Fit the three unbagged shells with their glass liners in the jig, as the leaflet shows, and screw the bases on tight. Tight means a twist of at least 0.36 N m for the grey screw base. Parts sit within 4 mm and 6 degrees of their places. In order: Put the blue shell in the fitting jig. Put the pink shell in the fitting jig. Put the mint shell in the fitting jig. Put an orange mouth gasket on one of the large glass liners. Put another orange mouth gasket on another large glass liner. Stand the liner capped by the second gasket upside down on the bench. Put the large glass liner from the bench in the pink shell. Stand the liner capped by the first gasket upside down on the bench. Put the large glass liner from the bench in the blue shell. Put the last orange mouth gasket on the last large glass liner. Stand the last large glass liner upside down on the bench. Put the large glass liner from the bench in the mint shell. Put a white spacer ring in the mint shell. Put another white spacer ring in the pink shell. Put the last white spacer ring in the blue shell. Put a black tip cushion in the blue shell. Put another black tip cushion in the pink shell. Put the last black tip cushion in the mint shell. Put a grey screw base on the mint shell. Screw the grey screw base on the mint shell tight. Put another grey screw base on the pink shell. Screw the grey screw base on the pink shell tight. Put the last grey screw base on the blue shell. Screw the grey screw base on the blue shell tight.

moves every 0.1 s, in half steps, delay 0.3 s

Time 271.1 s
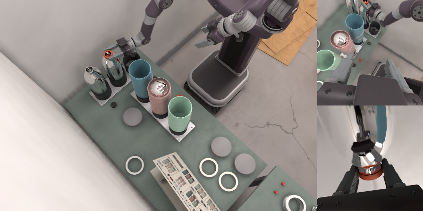C569 R414814442412500453547500412050e495754485 L534739414443579524540500592071e613661439

R502498499
R504498498
hold
R502496499
R503496501
hold
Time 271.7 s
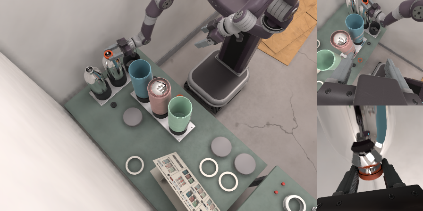C569 R415814442412500453547500412050e495754484 L534739414443579524540500592071e613661439

R503494501
hold
R502492499
R504490500
R504490500
R502490499
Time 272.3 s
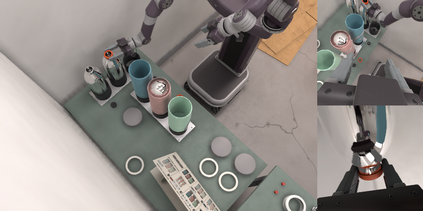C569 R415814442412501453547500412050e495753484 L533739414443579524540500592071e613661439

hold
hold
R503492501
hold
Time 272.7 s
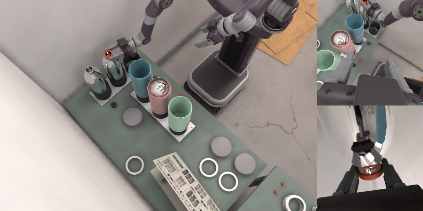C569 R415814442412501453547501412050e495752484 L533739414443579524540500592071e613661439

hold
hold
hold
hold
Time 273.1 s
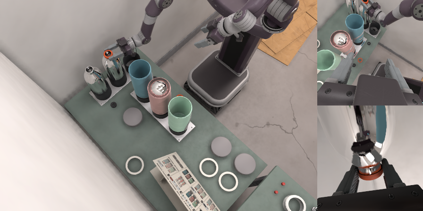C569 R415813441412501453547500412050e495752484 L533739414443579524540500592071e613661439

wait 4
R504494503
hold
R503490501
R502486499
R503484501
R504480503
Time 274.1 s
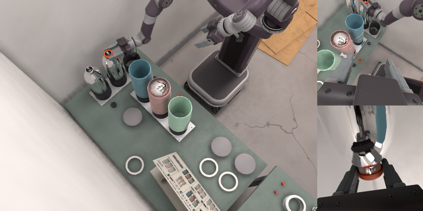C569 R415813442412501453547500412050e495751484 L533739414443579524540500592071e613661439

R504474503
R503472501
R504470498
R504468498
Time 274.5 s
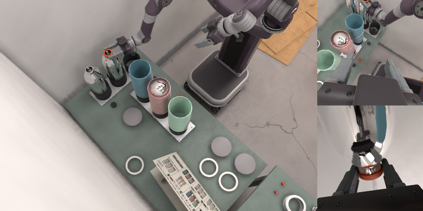C569 R415810442412501453547500412050e494749484 L533739414443579524540500592071e613661439

R503466501
R503462501
R503462501
R503464501
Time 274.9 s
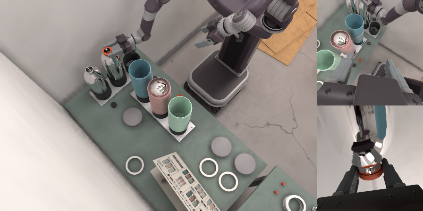C569 R415805442412501453547500412050e494743484 L533739414443579524540500592071e613661439

R503464501
R503462501
R502464499
R502464499
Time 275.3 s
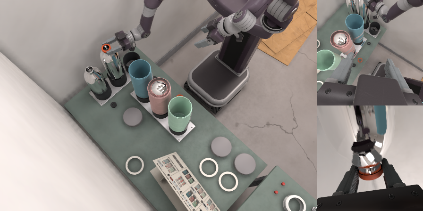C569 R415798442412501453547500412050e494736484 L533739414443579524540500592071e613661439

R504468500
R505470502
R509474504
R514478506
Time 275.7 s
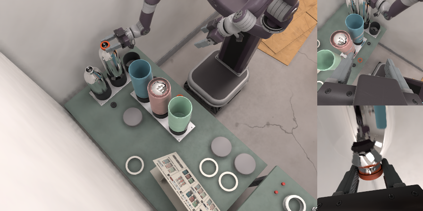C569 R415791442412501453547500412050e495730484 L533739414443579524540500592071e613661439

R519482506
R524486508
R530486510
R535490511498498501500
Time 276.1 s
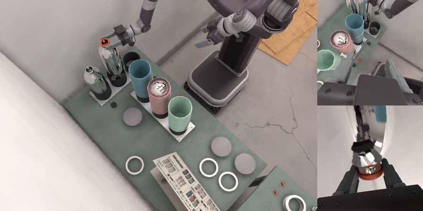C569 R417787443412501453547500412050e496725485 L533739414443579524540500592071e613661439

R540494513
R544494516
R546494515501498502500
R548494516
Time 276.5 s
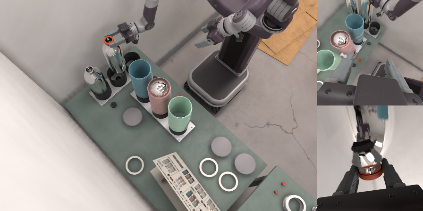C569 R422785445412501452548500412050e497721485 L533739414444579524540500592071e613661439

R549496517500498500500
R551496517
R551496517
R550498515498498501500
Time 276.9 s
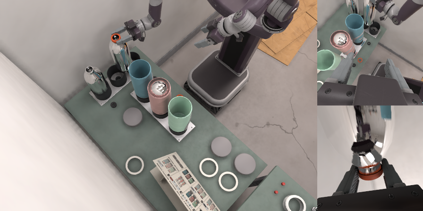C569 R432784448413501451549500413050e499718485 L533739414444579524540500592071e613661439

R551500512
R551500508501498502500
R550498506501498502500
R550500501
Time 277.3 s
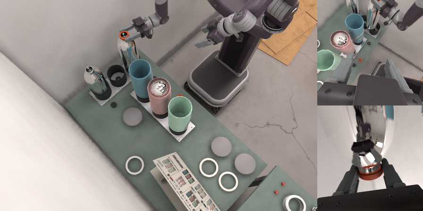C569 R442784452413501451549500413050e501716485 L533739414444579524540500592071e613661439

R549504495500498500500
R547504492
R548504489
R547506487498498501500
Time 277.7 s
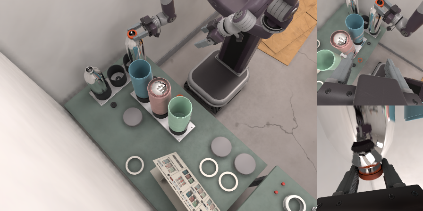C569 R453785453414502450550500414050e504716483 L533739414444579524540500592071e613661439

R546508485
R545510484500498500500
R545510484
R545508482500498500500
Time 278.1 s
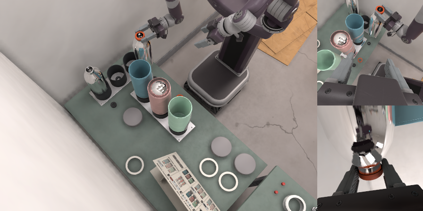C569 R463787451414502449551500414050e509718477 L534739414443579524540500592071e613661439

R545506482
R541506484
R538506487500498500500
R533504490
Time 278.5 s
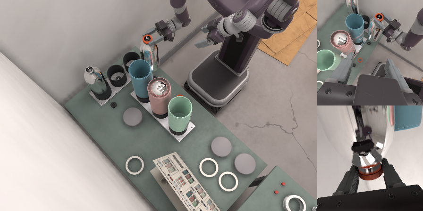C569 R472789447415502448552500415050e515720470 L534739414443579524540500592071e613661439

R529502490e521508476
R523500493
R520500494
R516500496
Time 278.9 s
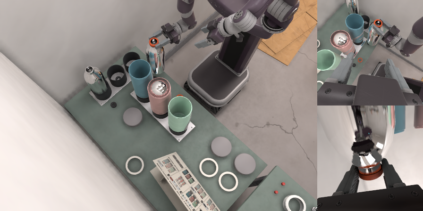C569 R480791444415503447553500415050e522723464 L534739414443579524540500592071e613661439

R510498497
R506498499
hold
R503496501
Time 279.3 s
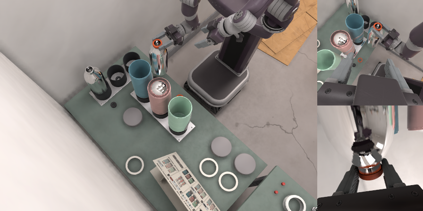C569 R484792442415503447553500415050e526724461 L534739414443579524540500592071e613660439

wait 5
R503498501501500502500
R503498501504500503500
R504498500506500504500
R507496501507500505500
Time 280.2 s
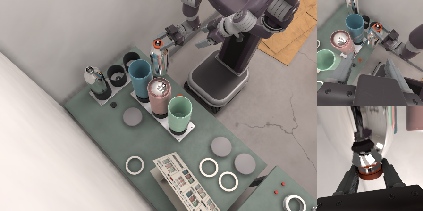C569 R485792442415503447553500415050e527724460 L534739414443579524540500592071e613660439

R509496500511498508500
R510498497514498511500
R509500495517500511500
R507500496518500513500
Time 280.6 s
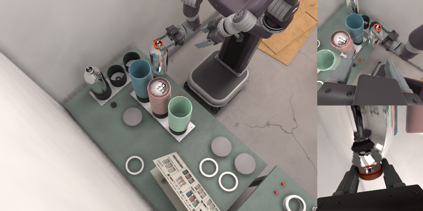C569 R486792441415503447553505415050e528724460 L534739414443579524540500592071e613660439

R509500495521500514500
R509498495522500513500
R510498497523500515500
R512498496524498517500
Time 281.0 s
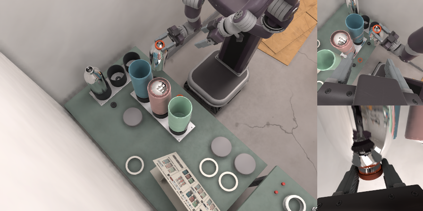C569 R487793440415502447553520417050e530725458 L534739414443579524540500592071e613660439

R511500495524498517500
R511500495523500515500
R511500495523500515500
R511500495524498517500
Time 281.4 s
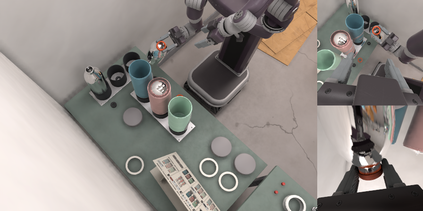C569 R489793439415503447550540423050e532725457 L534739414443579524540500592071e613660439

R510500497524498517500
R512500496524500517500
R511498495524500517500
R511498495524500517500
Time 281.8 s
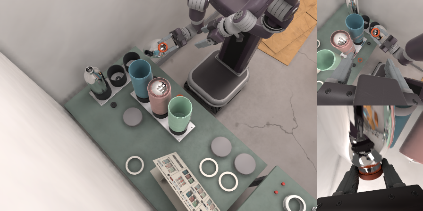C569 R491794438415502447545558432050e535726455 L534739414443579524540500592071e613660439

R511500495526500516500
R511502495527498518500
R508502498527498518500
R508500498527500518500
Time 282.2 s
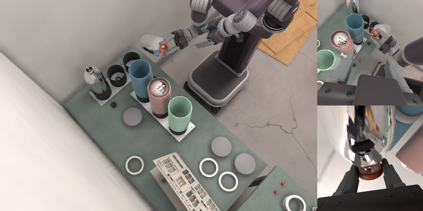C569 R492794437415502447538572441051e537727453 L534739414443579524540500592071e613660439

R509498500527500518500
R509500500528500519500
R507500501528500519500
R506500499527500518500
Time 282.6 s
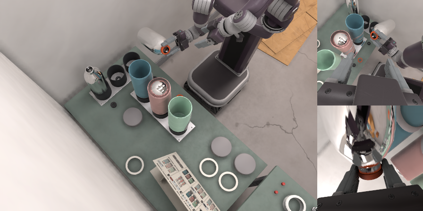C569 R494795435415502447528587458051e539728452 L534739414443579524540500592071e613660439

R508502498527498518500
R508502498528498519500
R506500499528500519500
R506500499530500519500
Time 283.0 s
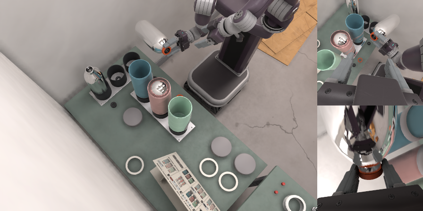C569 R496796435415501448516596476051e541729451 L534739414443579524540500592071e613660439

R509500500529500517500
R509502500527500518500
R507502501528500519500
R506502499528500519500
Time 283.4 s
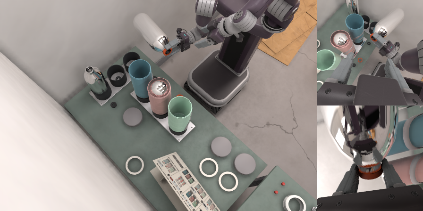C569 R497797434415501447504600495051e542730450 L534739414443579524540500592071e613660439

R506502499528500519500
R506500499527500518500
R508500498527500518500
R509500500527500518500
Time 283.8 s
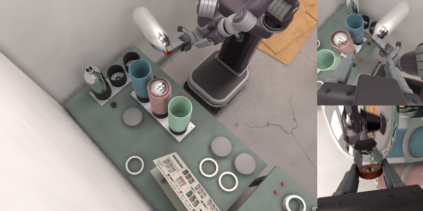C569 R498798434415500447492599514051e544731449 L534739414443579524540500592071e613660439

R507502501527500518500
R504502500527500518500
R506502499527500518500
R506500499525500519500
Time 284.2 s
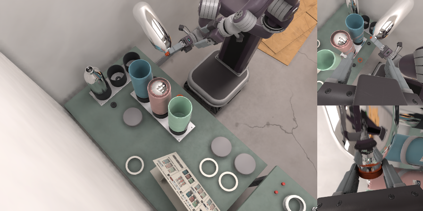C569 R500799433415500447480593532051e546732449 L534739414443579524540500592071e613660439

R506500499524500517500
R506500499524500517500
R507502501526500516500
R507502501524500517500
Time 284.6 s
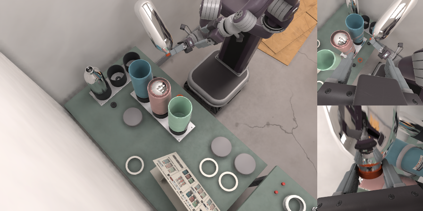C569 R500800433415500447470582548051e547733448 L534739414443579524540500592071e613660439

R504500500524500517500
R504500500524500517500
R506500499524500517500
R507502501524500517500
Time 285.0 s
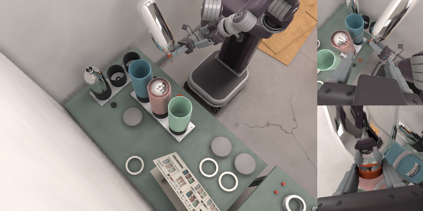C569 R502800432415500447462570560051e549735447 L534739414443579524540500592071e613660439

R507502501524500517500
R506500499523500515500
R506500499523500515500
R507500501523500515500
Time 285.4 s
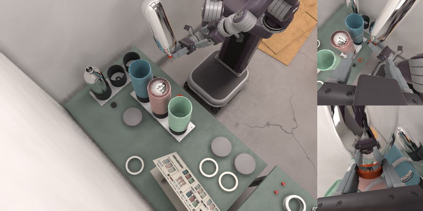C569 R503801432415499447454552572051e550736447 L534739414443579524540500592071e613660439

R506500499523500515500
R504500500522500516500
R504500500521500514500
R504500500520500512500
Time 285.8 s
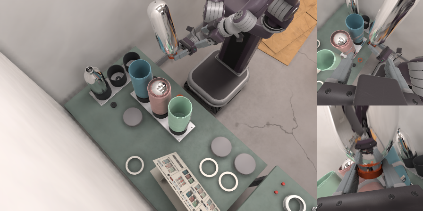C569 R504802431416499446449533580051e551736446 L534739414443579524540500592071e613660439

R504500500517500511500
R504500500514498511500
R504498500512498510500
R504498503508500507500
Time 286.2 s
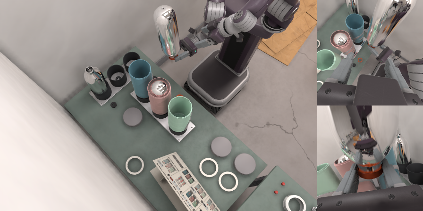C569 R505803431416499446447516583051e552737446 L534739414443579524540500592071e613660439

R504498503505500504500
R501498502504500503500
R501498502502500504500
hold
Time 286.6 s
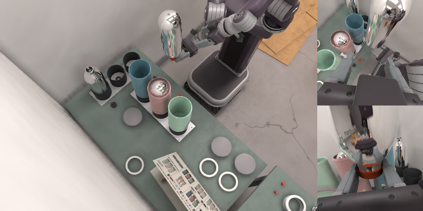C569 R505803430416499446446503584051e553738445 L534739414443579524540500592071e613660439

hold
hold
hold
hold
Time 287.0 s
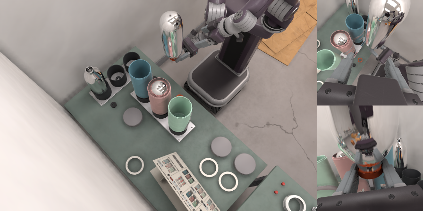C569 R506804430416499446446501584051e553738445 L534739414443579524540500592071e613660439

R500496504
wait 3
R501498502e499500494 L502500504e501508502
R501504502 L502506504
R501514502501500502500e501514497 L501514502e500518500
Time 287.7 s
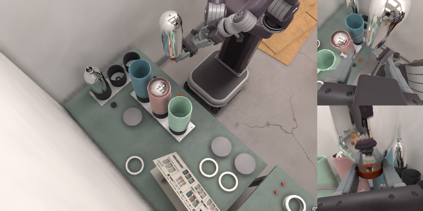C569 R505804430416499446446501584051e553738445 L534739414443579524540500592071e613660439

R501522502e500522500 L501522502e499526498
R502530504e500530500 L501530502e500536500
R502536504e500538500 L501536502e500540500
R501544502e499546498 L502546504e497544499
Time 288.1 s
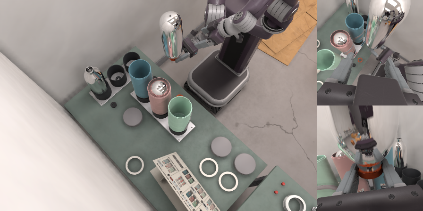C569 R505805430416499446446500584051e553740445 L534741414443579524540500592071e613662439

R501548502e499550498 L502552504e495544496
R501548502e500548500 L502550504e495544496
R501540502e500542500 L501542502e499542498
R501538502e500538500 L501538502e500542500
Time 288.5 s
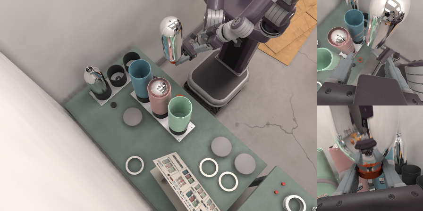C569 R506814430416499446446500584051e553749445 L534749414443579524540500592071e613670439

R502538504e500538500 L502538504e500542500
R502538504e499540498 L502540504e500542500
R501536502e499538498 L502538504e500542500
R499538503e498540501 L501540502e499542498
